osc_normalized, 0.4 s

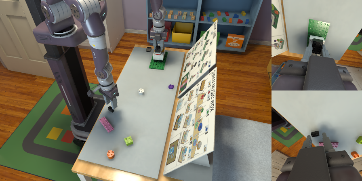R 301 -316 67, 1 0 -100, 89 -46 0, 40. L 448 144 122, 0 0 -100, -100 -3 0, 31. Base. Camera 674 -967 873, -24 67 -70, 96 28 -6

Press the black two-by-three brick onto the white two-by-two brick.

[0.000, 0.000, 0.000, 0.000, 0.000, 0.000, 0.15, -0.005, 0.001, -0.061, 0.000, 0.000, 0.000, 1.00, 0.000, 0.000, 0.000]
